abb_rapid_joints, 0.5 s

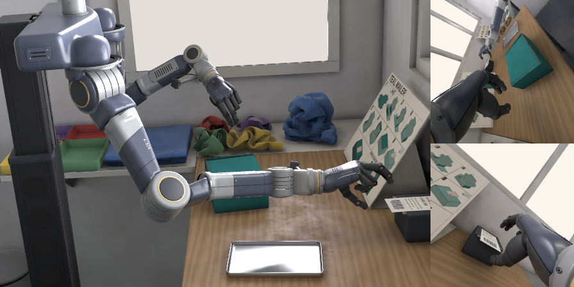R joints 45 44 -79 64 -61 -26 108, 723 -273 114, 76 -9 -64, 64 -7 76, 73, tips 15 4 125, 24 92 126, 6 93 126, -10 40 66, -21 39 60. L joints 82 43 -69 106 83 -82 -75, 440 244 160, 39 -8 -92, -16 98 -15, 31, tips 15 -24 124, 23 -70 125, 6 -70 125, -10 -40 66, -21 -39 60. Torso joints 619. Base. Camera 212 -1714 810, 8 94 -34, 99 -11 -6
T_ROB_R: MoveAbsJ [45.3,44.5,-78.7,64.5,-60.7,-26.2,107.9], vmax, fine, tool0;
T_ROB_R: g_MoveTo 73.0;
T_ROB_R: Set_thumb [15.1,4.1,124.5];
T_ROB_R: Set_index [23.8,91.8,125.6];
T_ROB_R: Set_middle [6.4,92.5,125.5];
T_ROB_R: Set_ring [-10.1,39.9,66.5];
T_ROB_R: Set_little [-21.0,38.7,60.1];
T_ROB_L: MoveAbsJ [81.6,43.1,-69.4,106.5,83.3,-82.1,-75.1], vmax, fine, tool0;
T_ROB_L: g_MoveTo 31.0;
T_ROB_L: Set_thumb [14.8,-23.7,124.1];
T_ROB_L: Set_index [23.5,-69.7,125.2];
T_ROB_L: Set_middle [6.3,-69.7,125.4];
T_ROB_L: Set_ring [-9.7,-40.2,65.9];
T_ROB_L: Set_little [-21.2,-39.3,59.6];
Set_torso [618.9];
Set_base [0.0,0.0,0.0];

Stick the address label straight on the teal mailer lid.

T_ROB_R: MoveAbsJ [34.6,47.8,-76.2,47.0,-76.9,-26.0,130.3], vmax, fine, tool0;
T_ROB_R: g_MoveTo 46.8;
T_ROB_R: Set_thumb [15.5,19.1,124.0];
T_ROB_R: Set_index [23.8,76.8,125.5];
T_ROB_R: Set_middle [6.4,76.0,125.6];
T_ROB_R: Set_ring [-10.1,40.0,65.5];
T_ROB_R: Set_little [-20.8,38.7,59.5];
T_ROB_L: MoveAbsJ [81.7,43.1,-69.5,106.6,83.3,-82.2,-75.2], vmax, fine, tool0;
T_ROB_L: g_MoveTo 31.3;
T_ROB_L: Set_thumb [14.6,-23.5,124.1];
T_ROB_L: Set_index [23.5,-70.3,125.4];
T_ROB_L: Set_middle [6.0,-70.2,124.8];
T_ROB_L: Set_little [-21.0,-39.3,59.7];
Set_base [0.1,0.0,0.0];
